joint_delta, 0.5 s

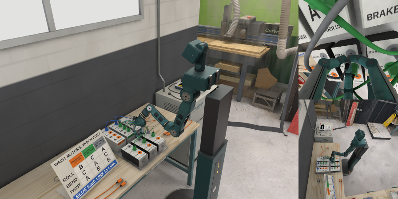R joints 0 9 109 39 -87 151, 453 111 119, -7 27 -96, -73 -67 -14, 10, tips 0 -13 153, 12 7 153, -12 7 152. Torso joints 752. Base. Camera -559 1183 1252, 56 -67 -48, -78 -63 -2

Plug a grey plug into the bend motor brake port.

R500498495500506495490t500512494i485491491m515491491 B500500500
